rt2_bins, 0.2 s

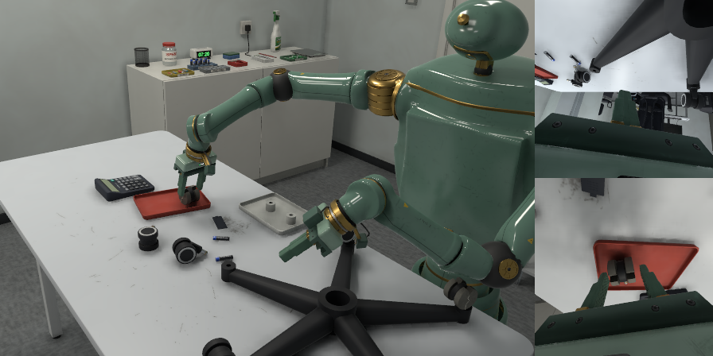R 465 -625 60, 0 -30 -95, 100 -1 0, 54. L 587 -126 131, 53 -53 -67, 71 71 0, 0. Base. Camera 1234 456 698, -64 -64 -42, -72 70 3

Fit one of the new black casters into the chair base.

0 139 146 139 132 128 154 129 128 128 128 128 128 128 255 128 128 128
